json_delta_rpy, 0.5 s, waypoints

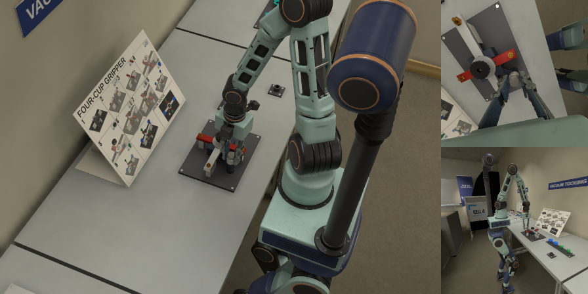R 285 -121 85, 0 0 -100, -99 16 0, 26. Base. Camera -70 937 1424, 23 -61 -76, -92 -39 4

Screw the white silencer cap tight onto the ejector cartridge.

{"arm": {"position": {"x": -1.6, "y": -1.5, "z": -3.1}, "rotation": {"roll": -0.3, "pitch": -0.7, "yaw": -61.9}, "grip": 0.00}, "base": {"forward": -0.3, "left": -0.3, "turn_left": 0.0}}
